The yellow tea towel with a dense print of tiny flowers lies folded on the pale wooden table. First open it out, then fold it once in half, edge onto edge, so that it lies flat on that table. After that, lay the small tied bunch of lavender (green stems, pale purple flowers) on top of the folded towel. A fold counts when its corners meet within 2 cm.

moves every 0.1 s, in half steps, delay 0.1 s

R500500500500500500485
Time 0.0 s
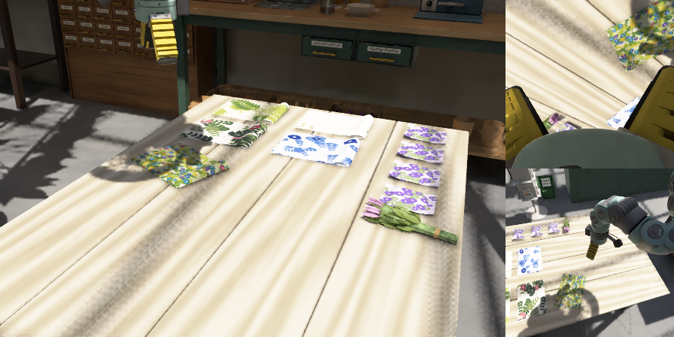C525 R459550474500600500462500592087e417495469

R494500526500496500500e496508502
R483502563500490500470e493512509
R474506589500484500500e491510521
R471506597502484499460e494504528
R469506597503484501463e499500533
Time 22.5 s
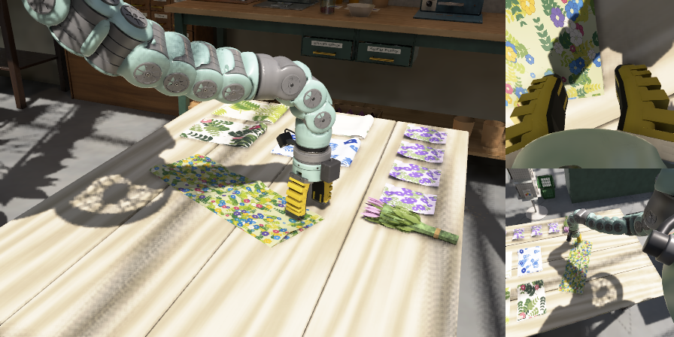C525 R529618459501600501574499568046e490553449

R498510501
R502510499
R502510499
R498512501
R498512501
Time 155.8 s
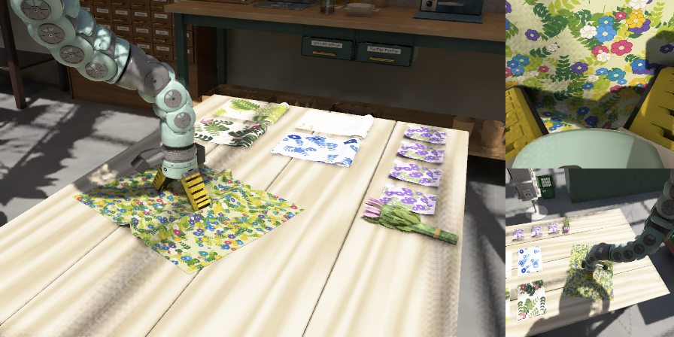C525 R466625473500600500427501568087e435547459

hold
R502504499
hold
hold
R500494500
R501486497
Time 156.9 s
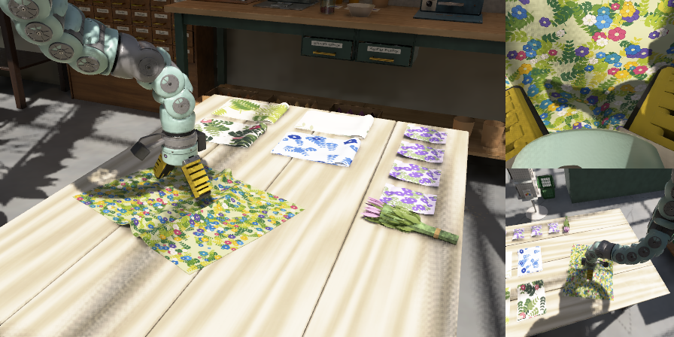C525 R467613473501600501427500568086e429542461

R501480497
hold
hold
R531502474500500500469
R563506448500502500460
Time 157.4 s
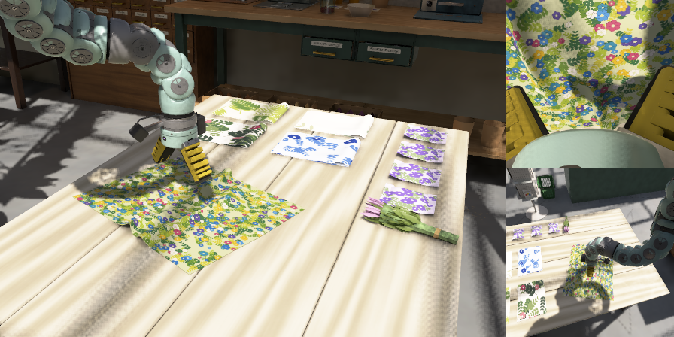C525 R467608473500600500427500568086e430542461

R585508433500504500460
R582508436500502500460
R578510437500502500460
R576510438500502500460
R567508447500502500462
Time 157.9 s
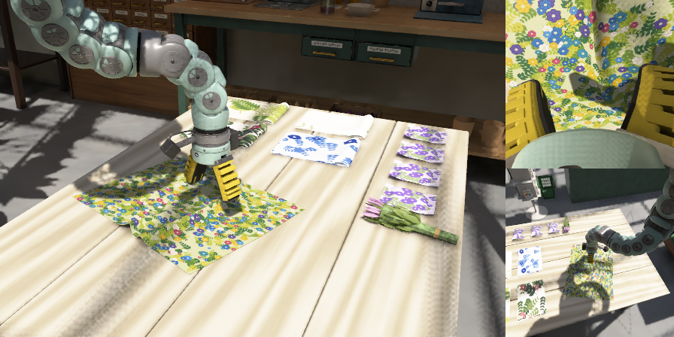C525 R487611456500600500429500570065e449545450

R555506456
R529504477500502500500
R511500491
R498500501
hold
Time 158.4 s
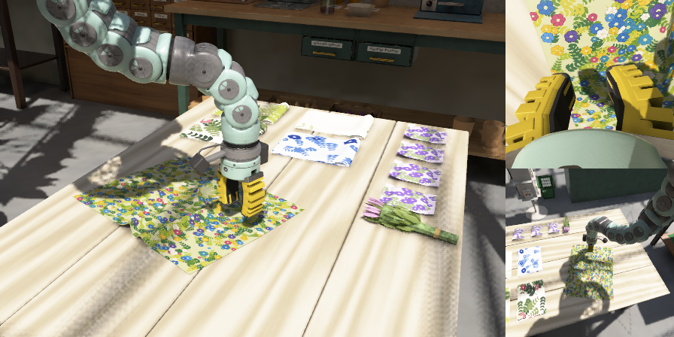C525 R496612448500600500430500571032e457544446

hold
hold
hold
R499502503
hold
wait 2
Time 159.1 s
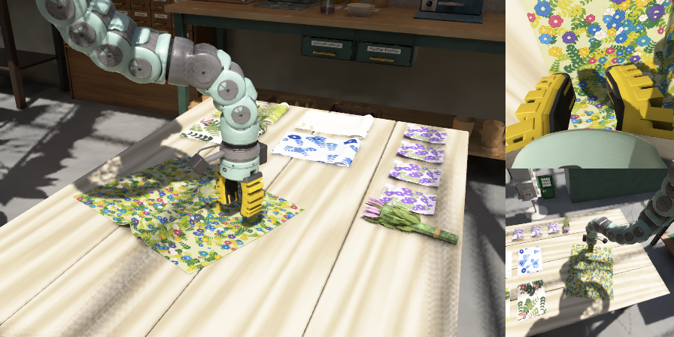C525 R496612448500600499430500571032e457544446

hold
R500508500e500508504
R500522500e500520504
R497530499e499530503
R499524498e498526501
hold
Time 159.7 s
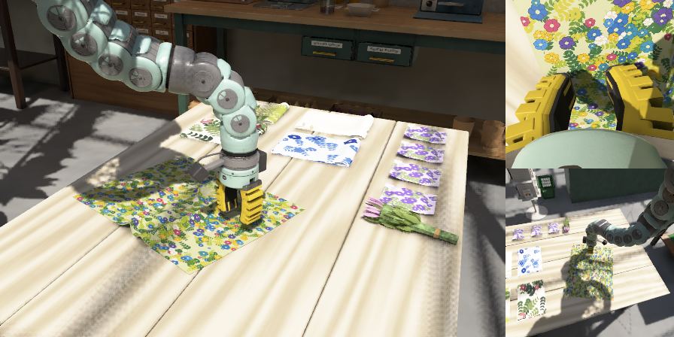C525 R496617448500600499430500571032e457549447

hold
hold
hold
hold
R500504500
R500508500
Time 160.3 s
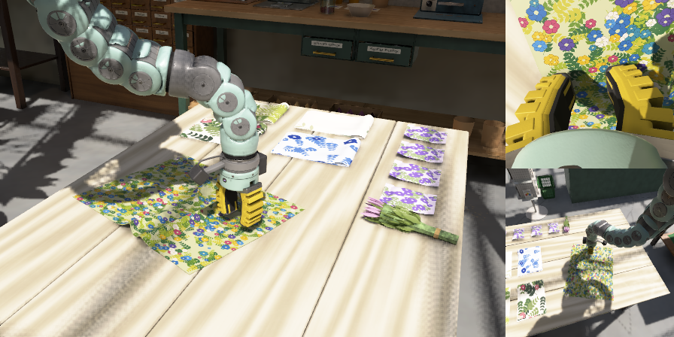C525 R496617448500600499430500571032e457550447

R500512500
R500512500
R500510500
R500510500
R500512500
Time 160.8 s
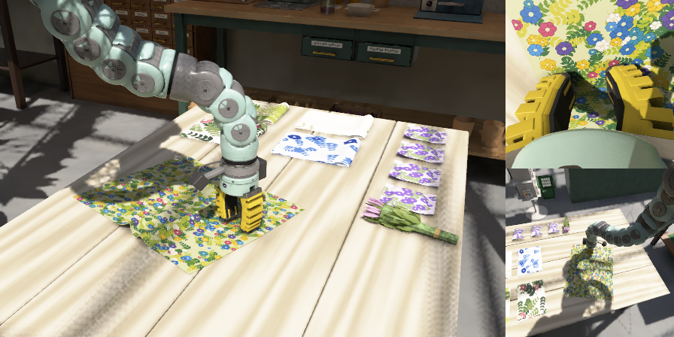C525 R496620448500600499430500571032e458550446

R500512500
R500510500
R498500501500500500497
R498500501500500500506
hold
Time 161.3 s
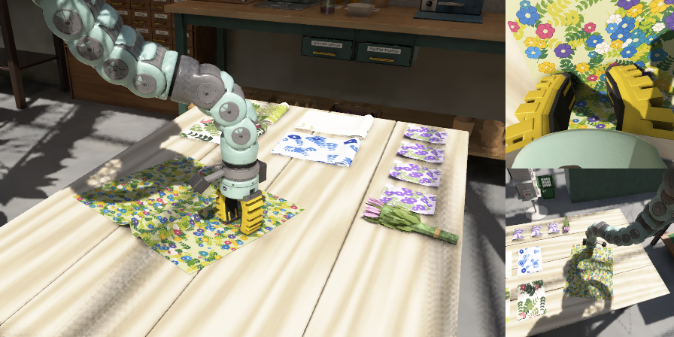C525 R496621448500600499430500571032e458550446

hold
R500500500500500500490
R500500500500500500490
R500500500500500500504
hold
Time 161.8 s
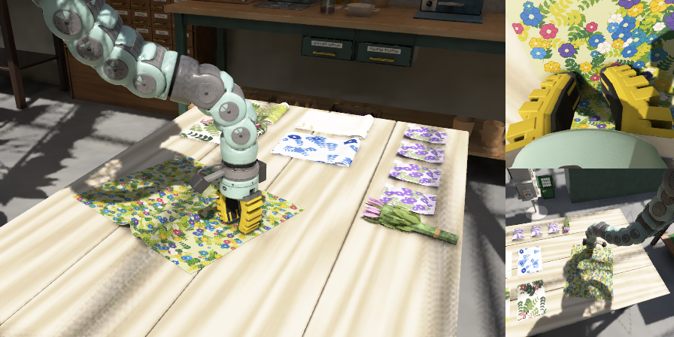C525 R496621448500600499430501571022e459550446

hold
hold
hold
R500502500
R501502497
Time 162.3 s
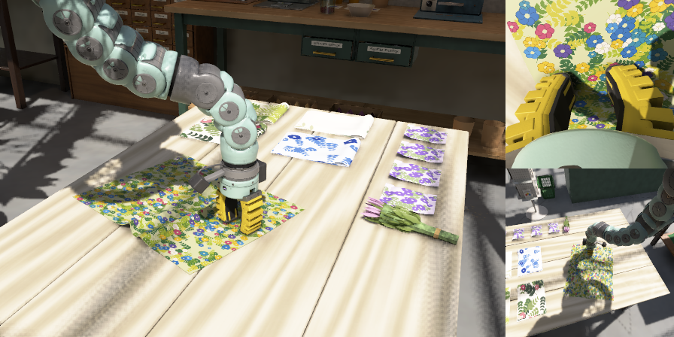C525 R496621448500600499430501571032e459550446

R507502491502500499497
R515502483
R524502475500500500500
R527502471
R525502472
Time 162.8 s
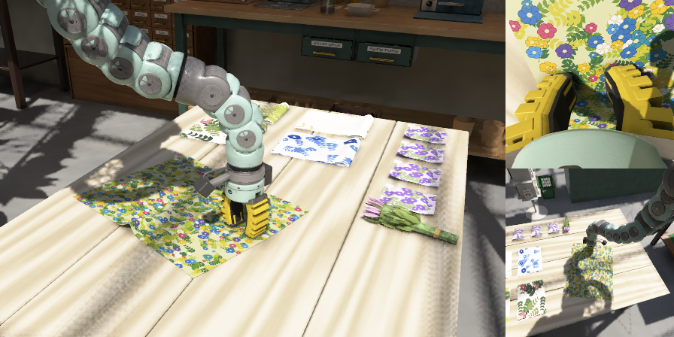C525 R500621444500600499430500571030e463549443

R519504479500500500509
R512502486
hold
R499502498
hold
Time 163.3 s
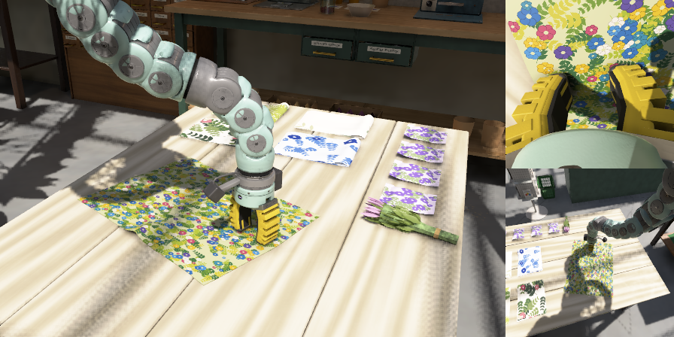C525 R503621441500600499430500571040e466549441

hold
hold
R500500500
R500494500
R500482500
R502464499
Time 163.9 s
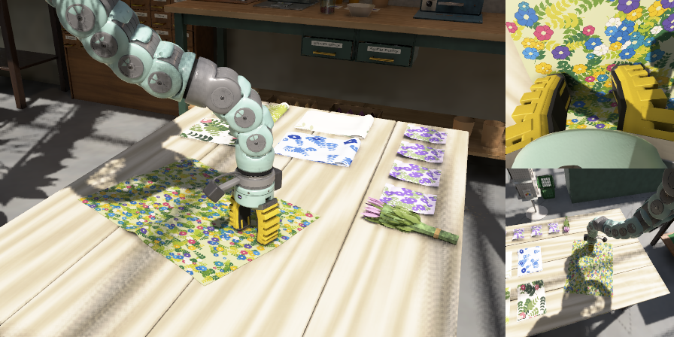C525 R503620441500600499430500571041e465549441

R502444499
R500432500
R500454500
R503482501
R498500501
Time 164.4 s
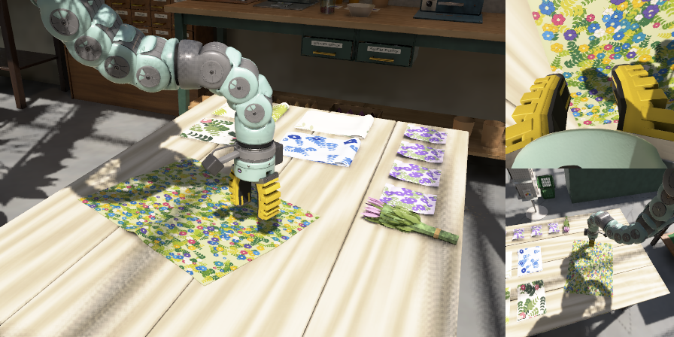C525 R503608441501600500430501571041e462547443

hold
R496500506
R479494539
R460490577501498502500
R448488599
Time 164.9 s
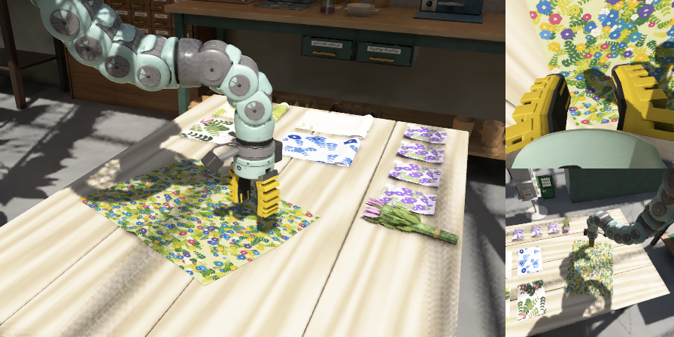C525 R500607446500600500430500571041e458547448

R450488599500498500503
R450486599
R448486599500500500504
R448488599
R450488599501498502500
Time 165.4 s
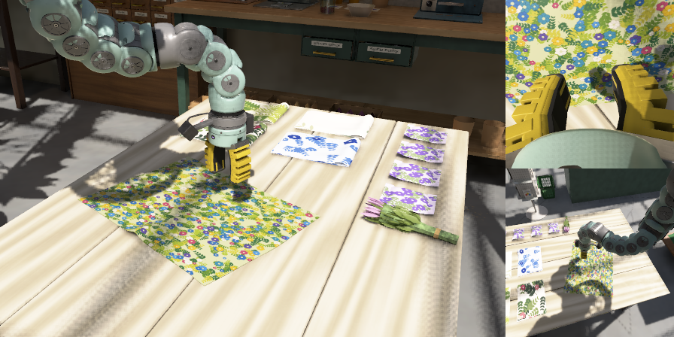C525 R487604472500600500429500570047e446544463

R450486599
R450486599
R448486599
R449486601501498502500
R451484600
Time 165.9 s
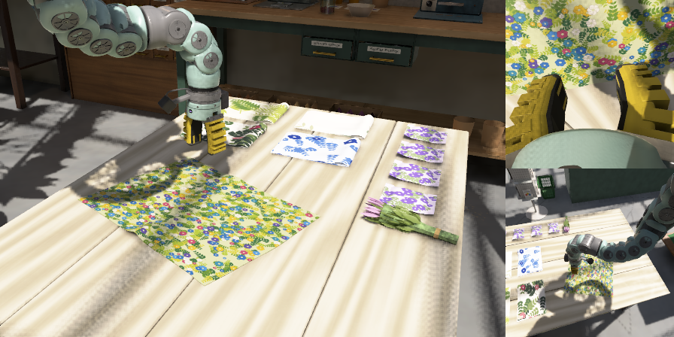C525 R474600498500600500428500569047e441538476

R451486596
R453486586503498501500
R464488569
R479494539
R493498514
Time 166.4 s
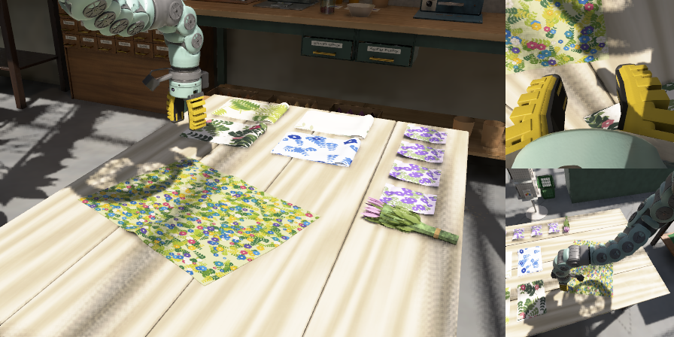C525 R464597519500600500427500568047e442532486

hold
hold
hold
hold
R501500497
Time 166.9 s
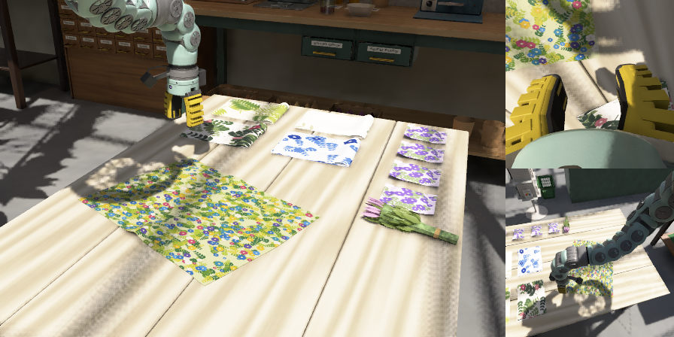C525 R463597520499600500427499569047e442532486

hold
R501500497
hold
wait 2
R500504500
R500516500e504512500
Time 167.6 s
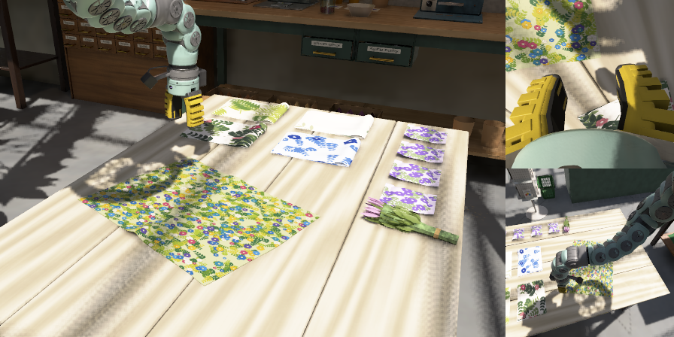C525 R464598519499600500427499568047e442533486

R500534500e503530501
R500548500e500548500
R501554502e502554499
R503558501e506554500
R501556502e506552500
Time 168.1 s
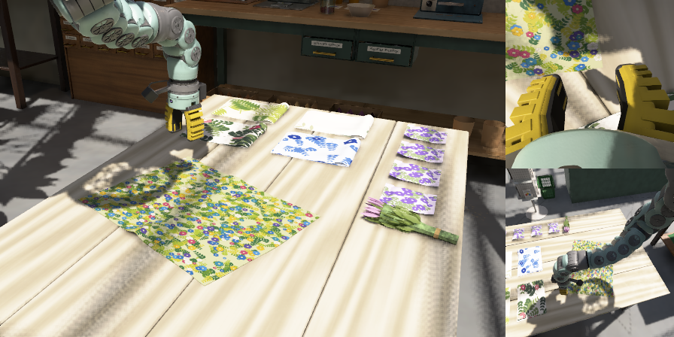C525 R464608519499600500427499568047e443544486

R500548500e500548500
R499534498e492542501
R499518498e491526499
hold
hold
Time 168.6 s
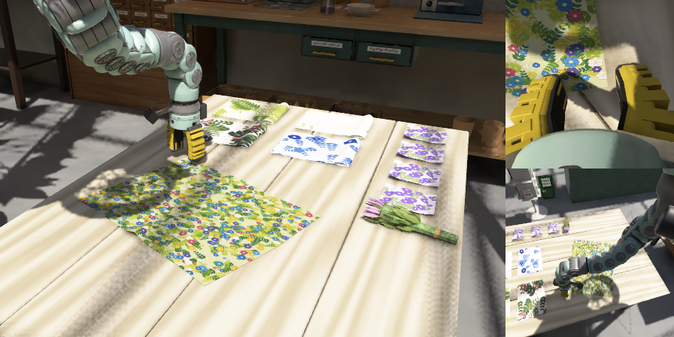C525 R463617519499600501427499569047e442552486

hold
hold
hold
R500502500
R497504499
R495504498
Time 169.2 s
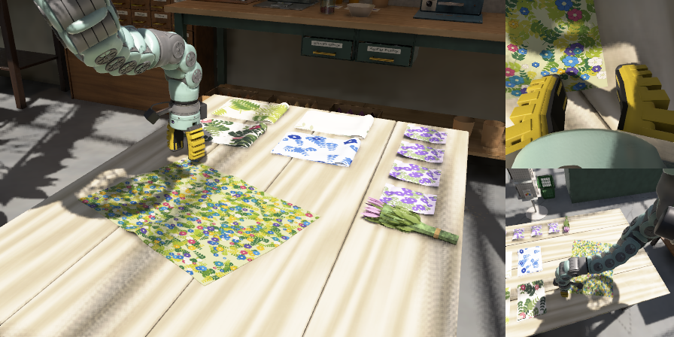C525 R463618519499600500427499568047e443552486

R495506498
R497508497
R499510498
R500510500
R501512502
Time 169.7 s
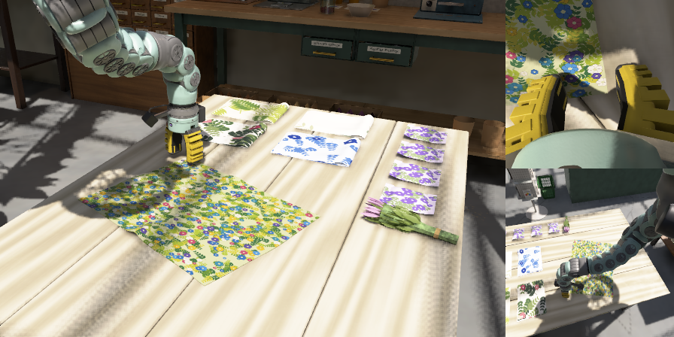C525 R463620519499600500427499568047e442553485

R501512502
R499512498
R497512499
R500500500
R497500499
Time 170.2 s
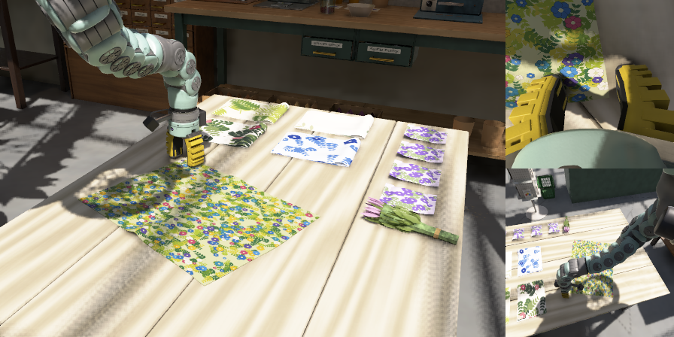C525 R463622519500600500427500569047e444553485

hold
hold
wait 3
R499502498
R500504496500500500460
R504504494
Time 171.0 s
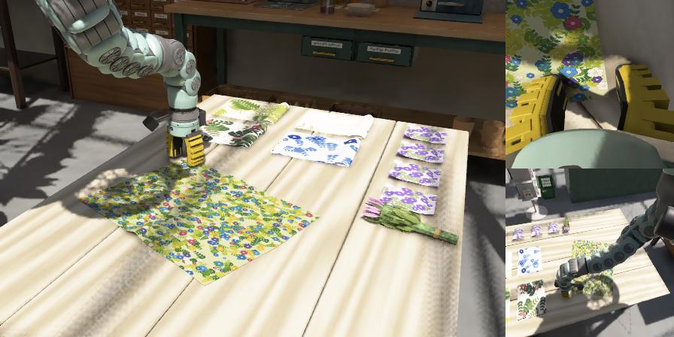C525 R463621519499600500427499568047e444554485

R507504491
R509504490
R511504489
R511504489
R509504490
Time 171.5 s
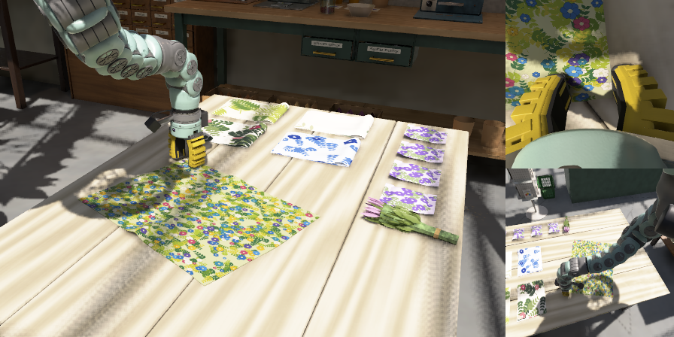C525 R465622517500600500427500569034e444554484

R506504493
R506504493
R507502495
R505502496500500500497
R504500498
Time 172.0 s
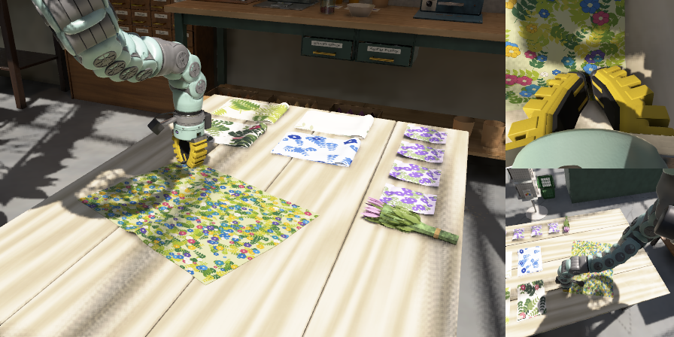C525 R467622515499600500427499568005e444555483

hold
R502498499500500500506
R502496499500500500490
R500494500
hold
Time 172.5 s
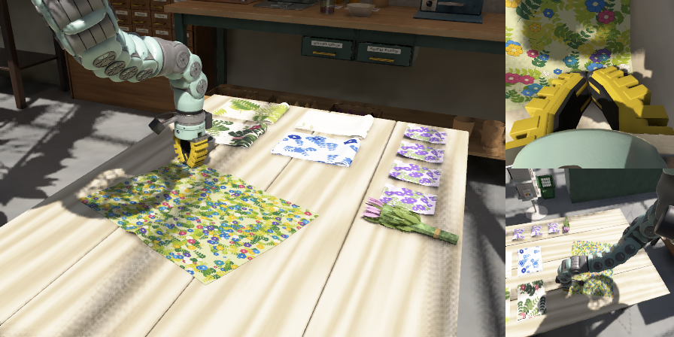C525 R467621515499600500427499568004e444554483

R500496500
R500498500
hold
R500500500500500500540
R495492504500500500540
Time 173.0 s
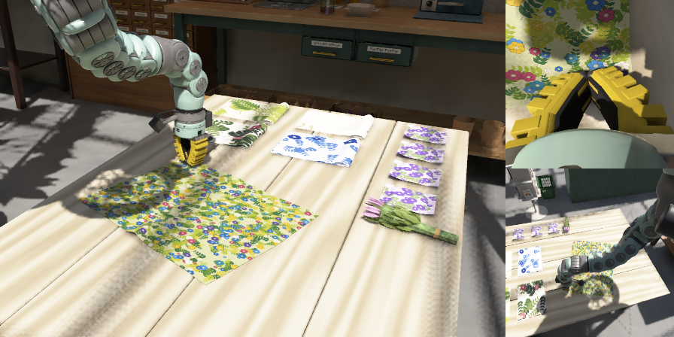C525 R467621515499600500427500568000e444554483

R486480512499500498540
R476482521499500498540
R472492522497500497540
R482500514497502497539
hold
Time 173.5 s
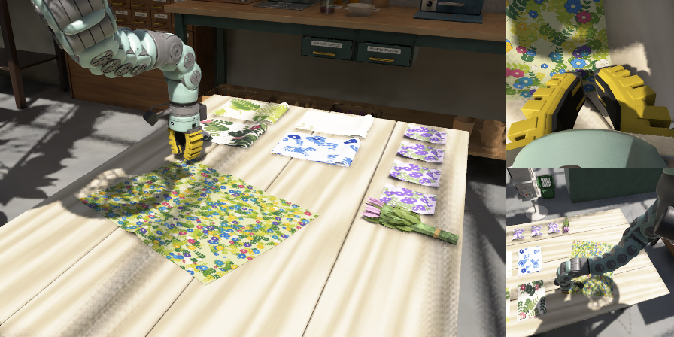C525 R462618519501600499427502569025e441552486

R500500500500500500500
hold
hold
hold
hold
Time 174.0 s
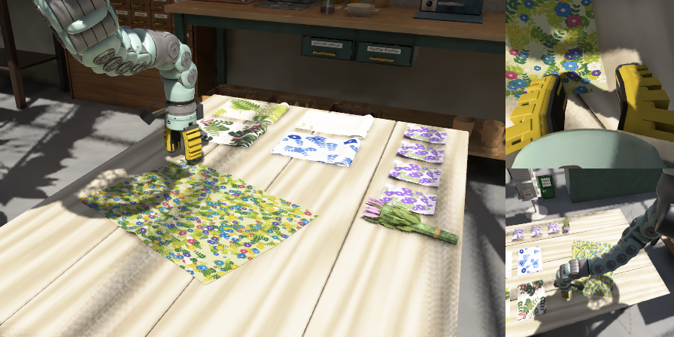C525 R462618519501600499427502569047e441552486

R500502500
R500506500
R500510500
R501510502
R501510502
R500510500
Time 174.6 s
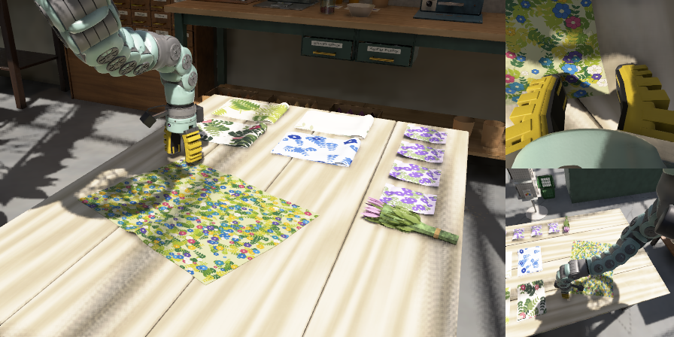C525 R462620519502600499427502569047e442553486

R497512499
R497512499
R500512500
R500500500
hold
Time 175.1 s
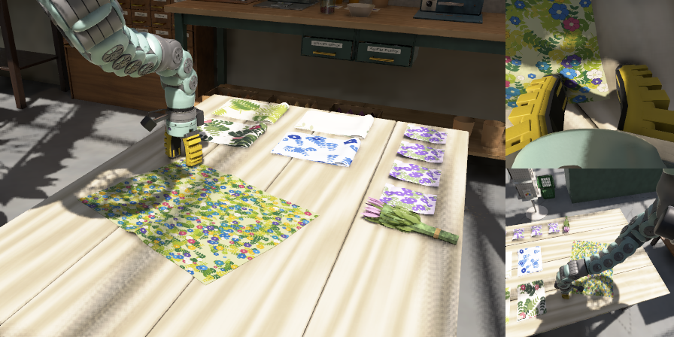C525 R462622519502600498427503569047e443553486

hold
hold
hold
hold
R502502499
R503504497500500500460
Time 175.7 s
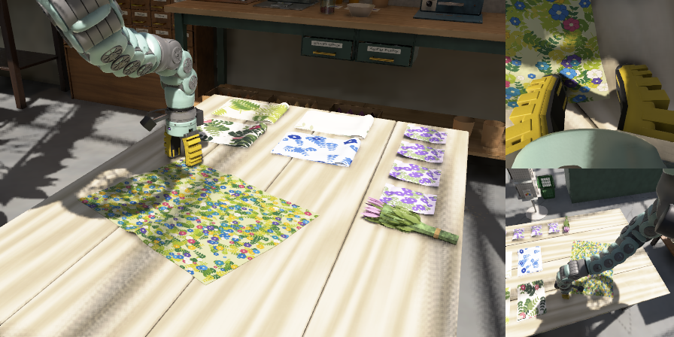C525 R462622519502600498427502569047e443553486

R506504493
R509504490
R511504489
R509504490
R507504491
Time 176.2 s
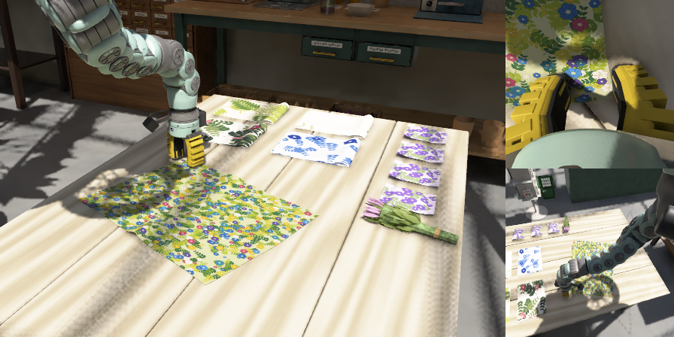C525 R464622518502600498428503569034e443554485

R505506491
R505506491
R505504491
R503504492
R502504495500500500497
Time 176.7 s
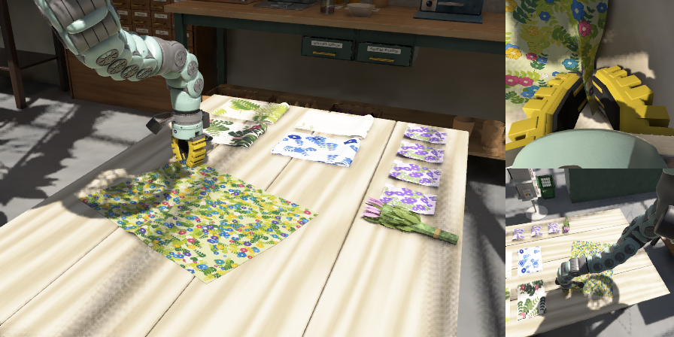C525 R466622516501600499427502569006e444555484

R503502497
hold
R501498497
hold
R500496500
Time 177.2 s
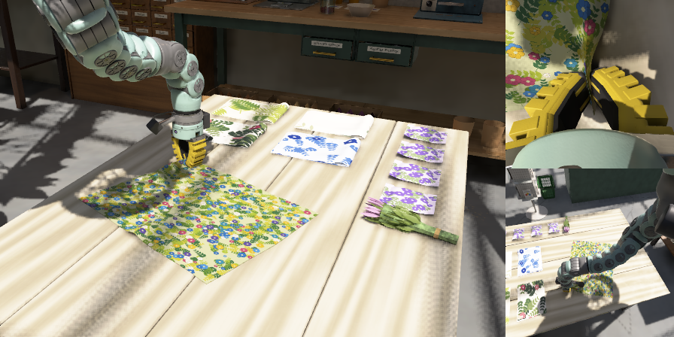C525 R466622515501600498427502569002e443555484

R502494499
R502494499
R500496500
hold
hold
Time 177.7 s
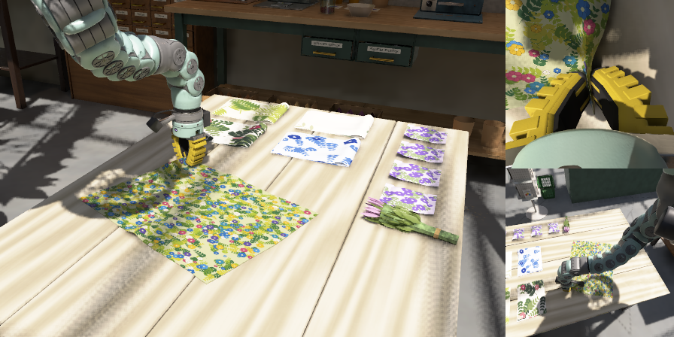C525 R466621515502600499427502569002e443554484

hold
hold
hold
R501500502
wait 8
R507488495501500502500
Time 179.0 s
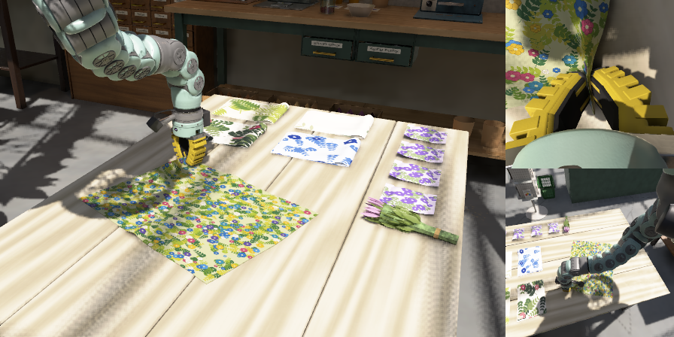C525 R466621516502600498427502569002e443554484

R512476488503500503500
R522466485503500503500
R524460479502500504500
R531448476504500505500
R535440470505500507500
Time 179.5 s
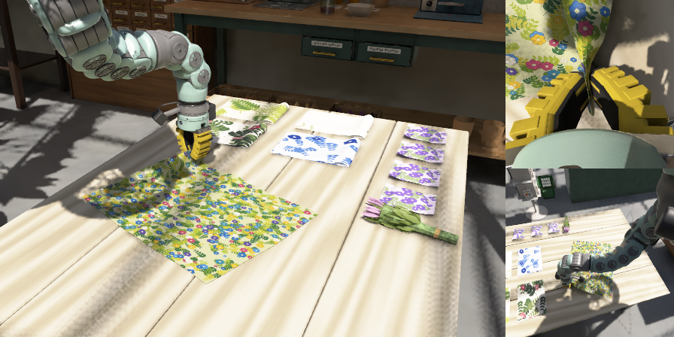C525 R470613512499600501427498569002e442552482

R540436471505500507500
R537440474505500507500
R521462483e516478502
R508488492
hold
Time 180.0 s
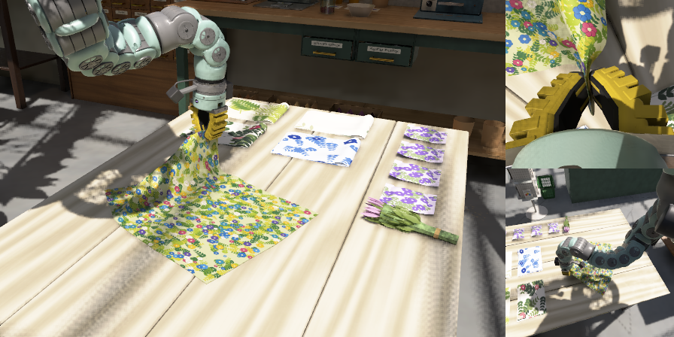C525 R478599506494600506428492569002e445547482

hold
hold
hold
hold
hold
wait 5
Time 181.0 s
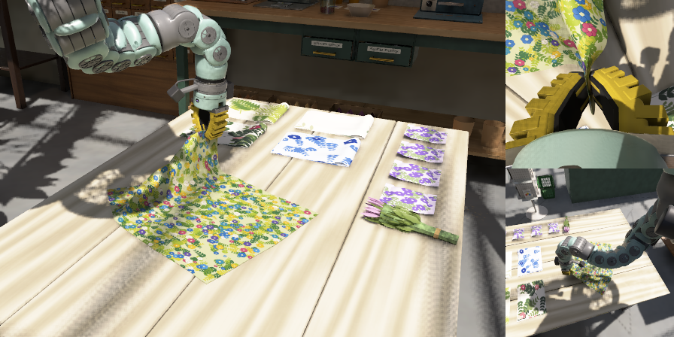C525 R478600506494600506428492569002e445547482

hold
hold
hold
hold
hold
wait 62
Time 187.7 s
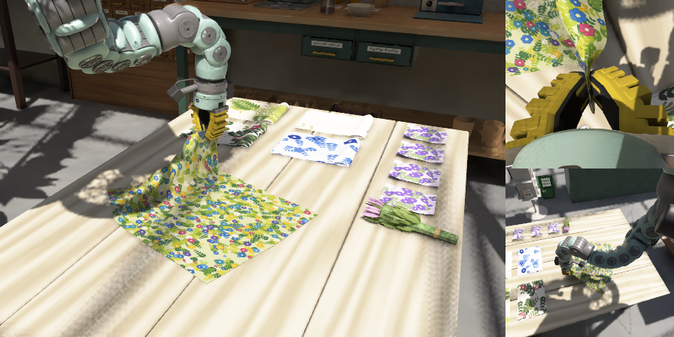C525 R478600506494600506428492569002e445547482

hold
R525488481508500499500e508492492
R550476460514500498500e522484485
R570470443520502496500e536482477
R571472442521500498500
R575478441518500501500
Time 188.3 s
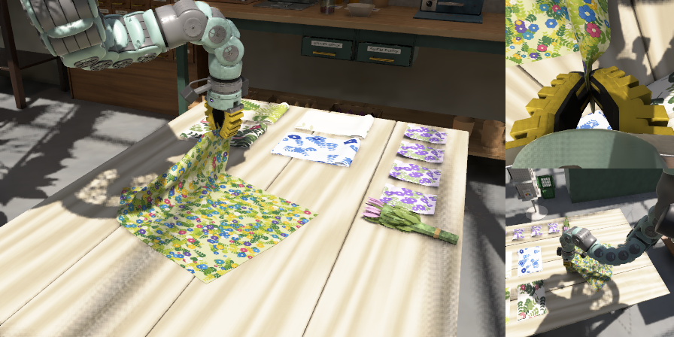C525 R489594496496598519428484567002e451544477

R577484440513500505500e580490458
R570496445507498512500e590488452
R561502449503496518500
R553506454499496520500
R544506460499498518500
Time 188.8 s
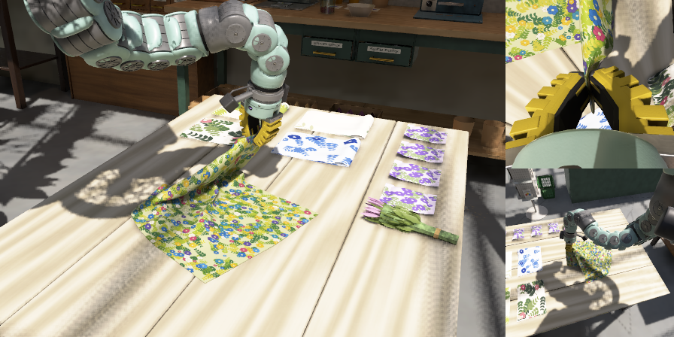C525 R506593482484596524429472565002e474542464

R538506467500498515500
R532504472501500513500
R518502482
R507500495
R498502501500500500500
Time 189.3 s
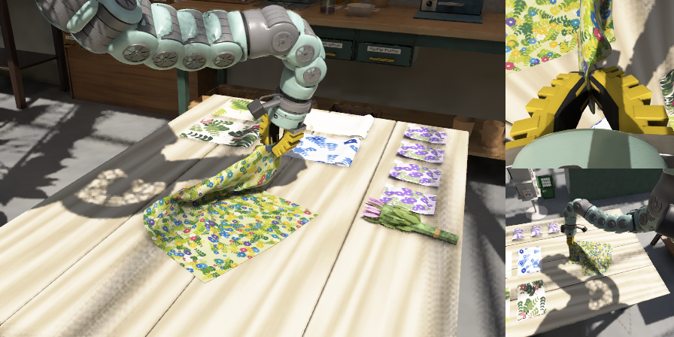C525 R512595475475594523431466564002e486539453

hold
hold
hold
hold
R518516486504502494500e512496471
R536534472511504489500
